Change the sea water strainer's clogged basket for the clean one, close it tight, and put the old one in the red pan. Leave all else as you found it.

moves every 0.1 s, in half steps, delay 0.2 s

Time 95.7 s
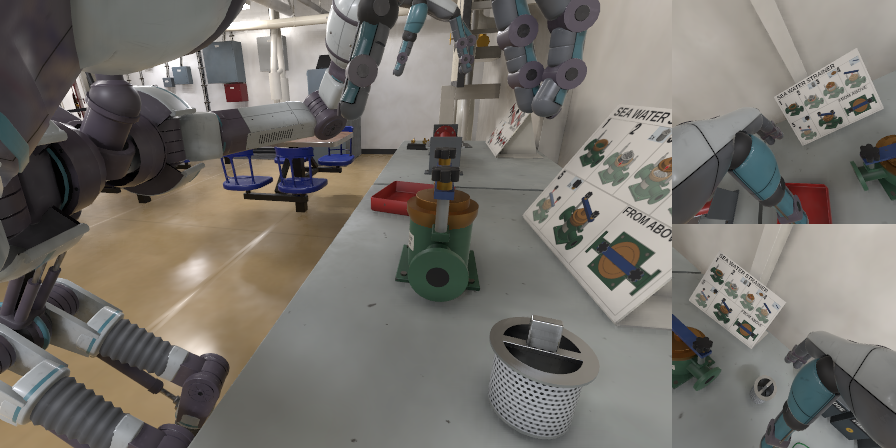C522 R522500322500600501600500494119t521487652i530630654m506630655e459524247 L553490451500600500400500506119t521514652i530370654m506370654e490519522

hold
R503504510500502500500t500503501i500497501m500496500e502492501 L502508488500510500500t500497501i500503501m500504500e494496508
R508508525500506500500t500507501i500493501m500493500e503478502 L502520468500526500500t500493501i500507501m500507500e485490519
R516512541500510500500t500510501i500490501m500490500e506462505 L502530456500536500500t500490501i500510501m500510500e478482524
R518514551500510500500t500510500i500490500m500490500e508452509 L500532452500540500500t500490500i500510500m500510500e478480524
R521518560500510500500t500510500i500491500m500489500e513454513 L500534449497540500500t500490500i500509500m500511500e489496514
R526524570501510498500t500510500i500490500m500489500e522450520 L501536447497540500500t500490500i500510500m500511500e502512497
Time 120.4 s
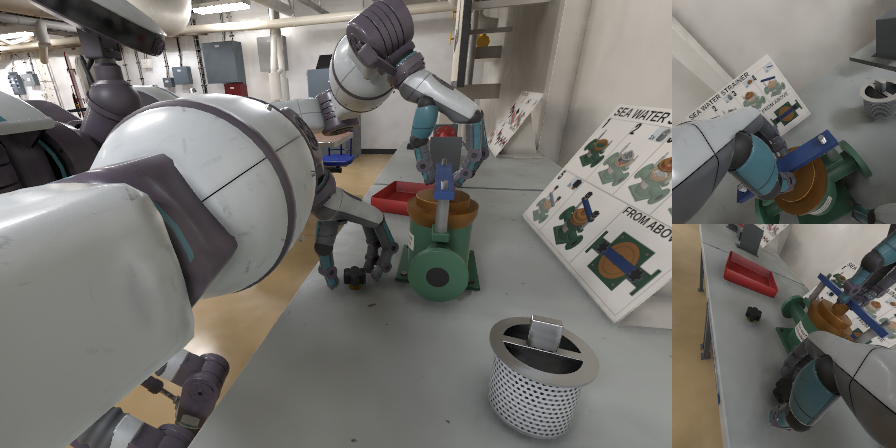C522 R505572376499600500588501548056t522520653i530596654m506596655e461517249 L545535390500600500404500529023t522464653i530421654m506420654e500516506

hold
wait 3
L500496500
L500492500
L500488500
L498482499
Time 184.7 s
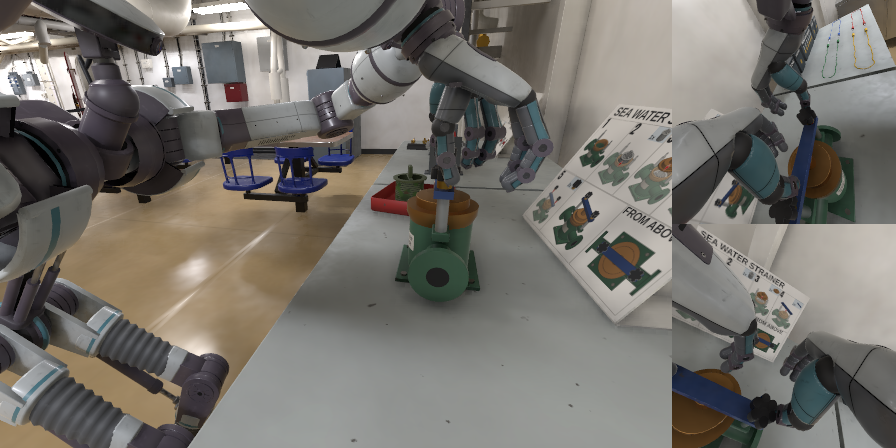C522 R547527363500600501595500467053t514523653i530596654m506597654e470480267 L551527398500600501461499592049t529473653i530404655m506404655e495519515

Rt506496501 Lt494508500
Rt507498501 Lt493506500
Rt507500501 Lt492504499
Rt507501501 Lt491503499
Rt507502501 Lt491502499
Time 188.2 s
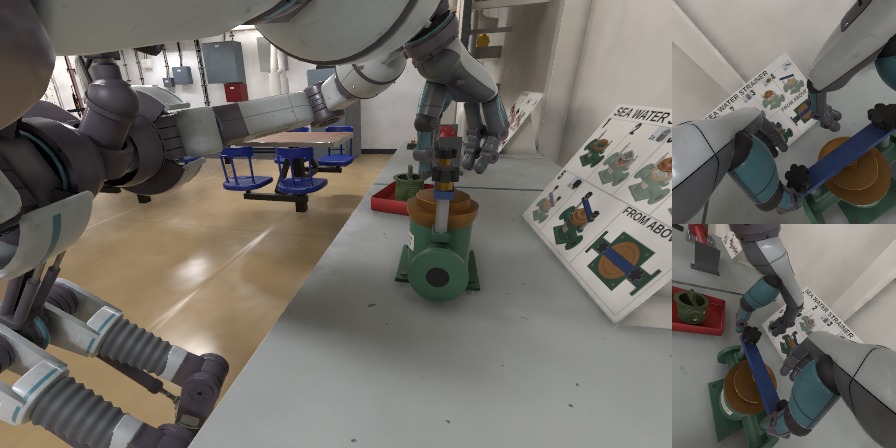C522 R545527380499600500590501544067t526509653i530596654m506597654e472490265 L561527412499600500406499535065t518489653i530404655m506404655e491511519

R531502494501482498500t493513499 L517502475501482498500t505489500
R524502483503480500500t493506499 L507500469501480498500t508491500
R513502474501480498500t490501499 L495498471500480500500t510494500
R502502468500480500500t491496500 L484498472500480500500t512498501
R490500471500482500500t494493501 L473500479501480498500t513504502
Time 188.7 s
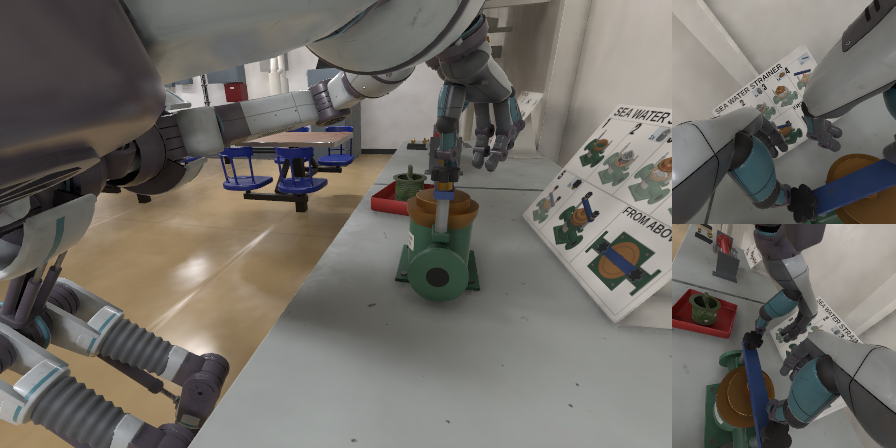C522 R552527380499600500581500558047t525529652i530596654m506597654e474493265 L566528408499600500402499518050t512474652i530404655m506404655e496509513

R481500472500482500500t494487502 L465504490501478498500t511512503e501486496
R471502479500482500500t497482502 L465504505501478498500t504513502
R463500491500480500500t502485501e484506482 L463504517500480500500t501517502
R462500503500482500500t506483502 L472502529500482500500t495517501
R463498514502484501500t510487501 L481496533500484500500t494510500
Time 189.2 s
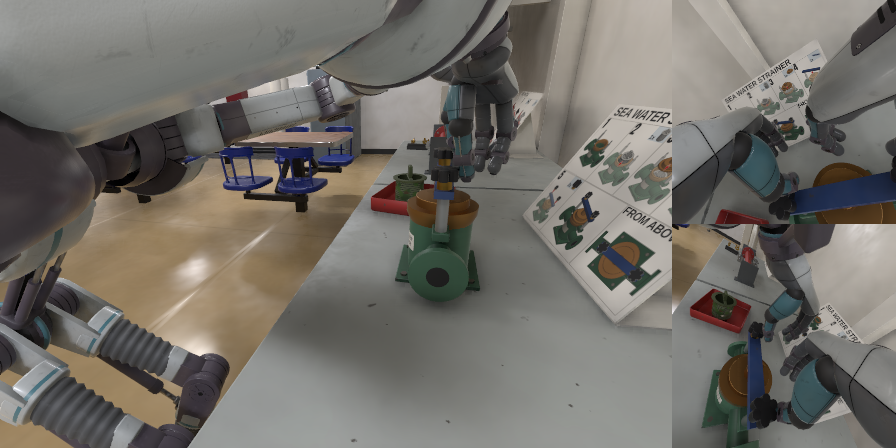C522 R549527373499600500571501570048t513528652i530596654m506597654e470497260 L560528405500600500400500501049t530473653i530404655m506404655e496506511

R476498514502490501500t509495501 L490498528502490501500t492508500
R490500510t510500501 L496500517502496501500t487505500
R498500506500500500500t507505500 Lt489498499
Rt504508500 Lt492496499
Rt502510500 L502500501t492493499
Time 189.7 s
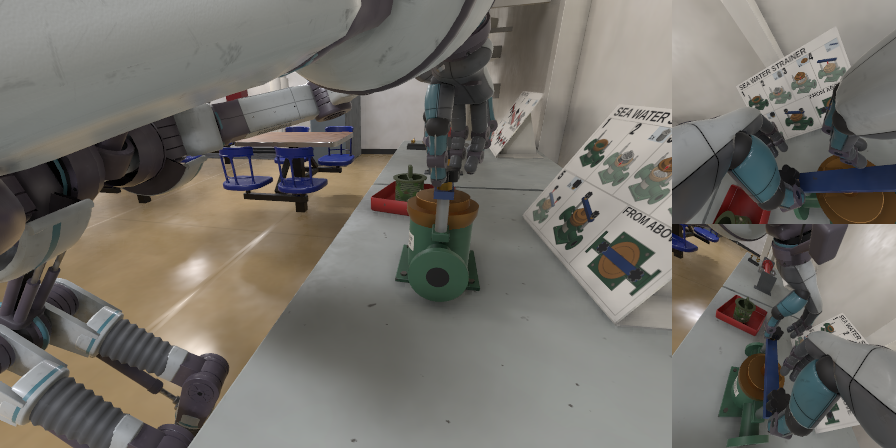C522 R542527375499600500564500577068t523508654i530596654m506597654e469497259 L556527411500600500400500490065t525489654i530404655m506404655e494506514

Rt500511500 Lt494491500
Rt499512500 Lt495490500
Rt498512499 Lt496488499
Rt498513499 Lt496487499
Rt498514499 Lt496486499
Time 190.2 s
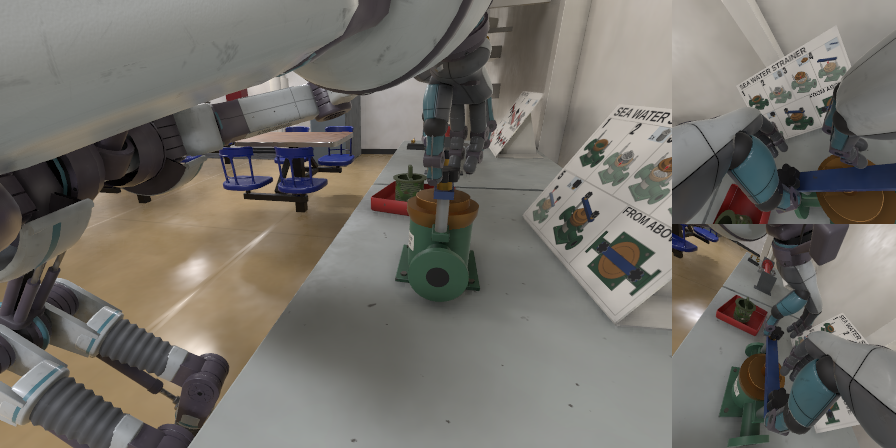C522 R542527375499600500564500577063t525513654i530596654m506597654e469497259 L556527410500600500400500490064t521488653i530404655m506404655e495506514

Rt497505499i500498500m500498500 L505500504t498496500i500503500m500502500
R502498501t497502500i500495500m500495500 L500498503t500498500i500506500m500506500
R498496499t497501500i500491500m500492500 L496498502t501499500i500509500m500509500
R495496493i500490500m500490500 L492498501i500510500m500510500
R492496491i500489500m500489500 L488498498i500511500m500511500
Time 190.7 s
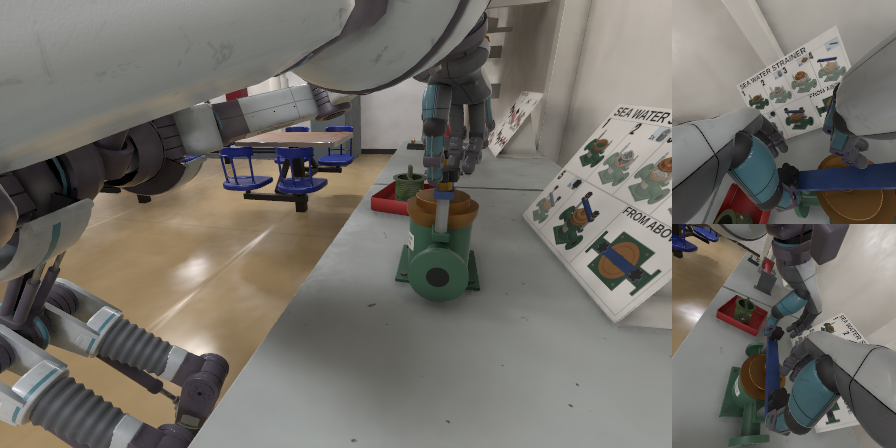C522 R542527375499600500564500577060t524513653i530592655m506593654e468497259 L555527410500600500400500490059t522487654i530408655m506408655e494506514

R492498488i500493500m500493500 L487498497i500506500m500505500
R493500489t500514499i500495499m500498499 L490498497i500506500m500505500
R495502491t502529496i499487496m500495498 L490500500t500493499i500504499m500502499
R496502492t500502500i500497500m500497500 L490502500t501479498i500512497m500506498
R495500493t500496500i500502501 L490502500t502467494i499520493m500509496
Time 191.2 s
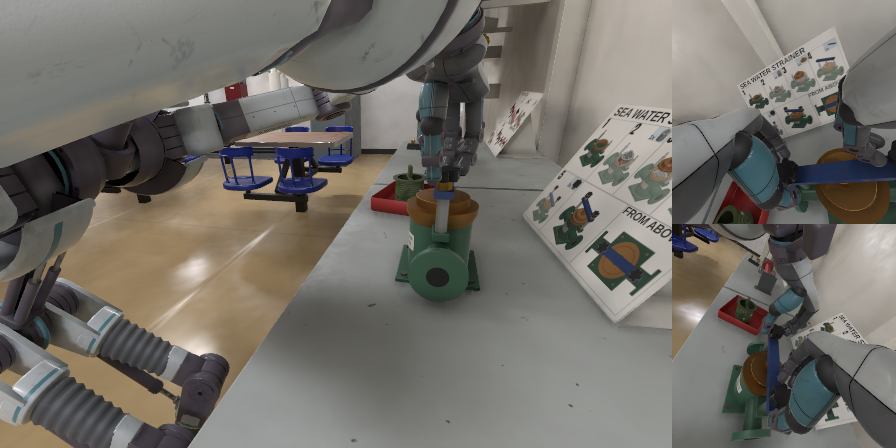C522 R540526372499600500564500577039t521522653i530580654m506582654e466498256 L553527410500600500400500491045t522485653i530420655m506420655e494506514

Rt500510499i500495499 L493500499t503464491i499527490m501512496
R497500495t502528494i499485495m500495498 L493500499t502470491i499527489m501511495
R498500496500508500500t503540488i499475491m500490495 L493500499500508500500t502467490i499532488m501516495
R498500496500536500500i499474490m500489495e490474500 L493500499502538501500e483508527
R500500497499568502500t503537488i499472490m500486495 L493500499502568501500
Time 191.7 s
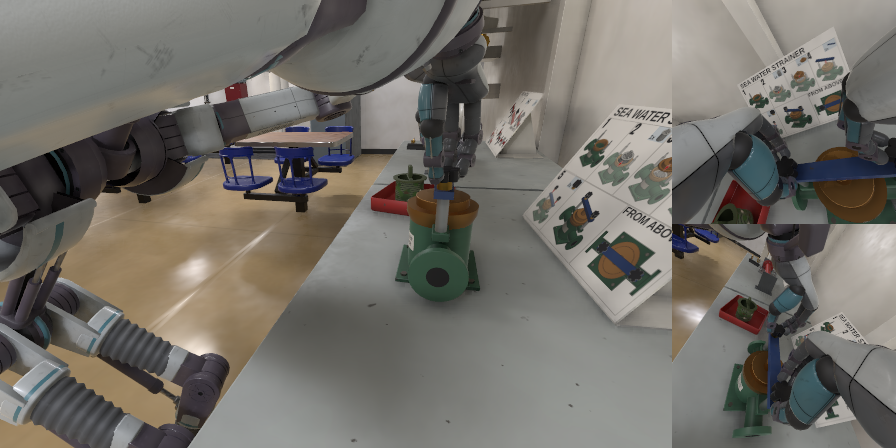C522 R539526372499600501565500576031t522529653i530581655m506580654e465498256 L552527410500600500400500492030t523471652i531420655m506422654e494506515

R500500497497584500500m501486495 L493502499500586500500e466528552
R501500496498590499500m501484494e514460527 L492502501499592502500e470524547
R501500493498594499500t507535488 L492502501499594502500t496468490m501513494
R499502492498596499500 L493502499499596502500t493470490
R499502492497596500500 L495502503499596502500t491473492i498530489e504534498
